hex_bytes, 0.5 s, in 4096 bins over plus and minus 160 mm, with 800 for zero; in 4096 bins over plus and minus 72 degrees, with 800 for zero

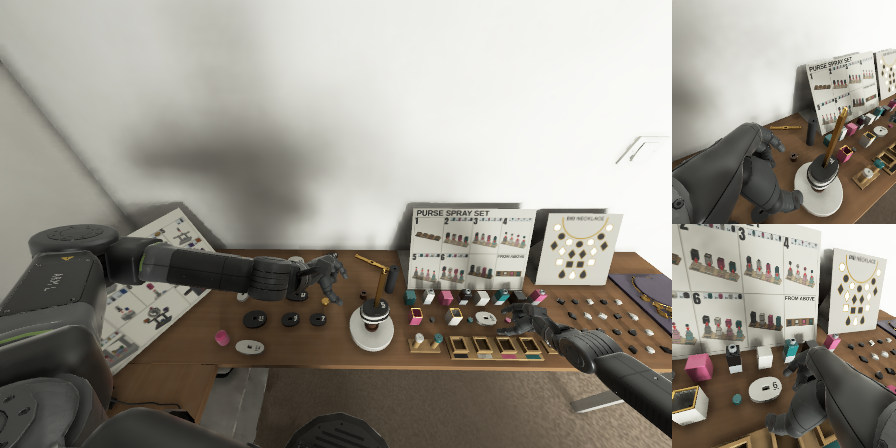R 511 675 316, -35 90 26, 60 0 80, 40, tips 15 9 125, 15 84 125, 6 44 74, -10 40 66, -21 39 60. L 14 502 322, 53 84 -10, -19 0 -98, 41, tips 15 -8 124, 15 -85 126, 6 -43 75, -10 -40 66, -22 -39 59. Base. Head 15 42. Camera 1495, 0 66 75, 100 0 0

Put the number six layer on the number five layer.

8508AAA627EA8048389778008008008008008008008008008008008008008008007FC7FC800800800800939800800800800800800800800800800800800800800800800800800800800
